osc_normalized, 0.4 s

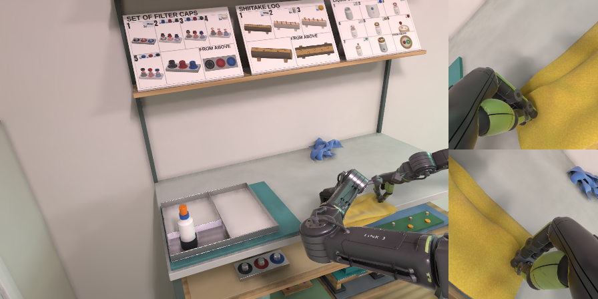R 586 -104 17, 1 0 -100, 98 22 1, 0, tips 15 47 123, 23 49 125, 6 49 124, -10 43 56, -22 42 51. L 590 106 16, 1 0 -100, -100 7 -1, 0, tips 15 -50 124, 25 -48 125, 5 -48 124, -10 -43 56, -22 -42 51. Base. Camera -148 694 699, 88 -23 -41, -28 -95 -9

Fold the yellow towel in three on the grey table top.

[0.015, 0.001, 0.000, 0.000, 0.000, 0.000, 1.00, 0.000, 0.000, 0.000, 0.000, 0.000, 0.000, 0.000, 0.000, 0.000, 0.000, 0.000, 0.000, 0.000, 0.000, 0.000, 0.015, -0.001, 0.001, 0.000, 0.000, 0.000, 1.00, 0.000, 0.000, 0.000, 0.000, 0.000, 0.000, 0.000, 0.000, 0.000, 0.000, 0.000, 0.000, 0.000, 0.000, 0.000, 0.000, 0.000, 0.000]
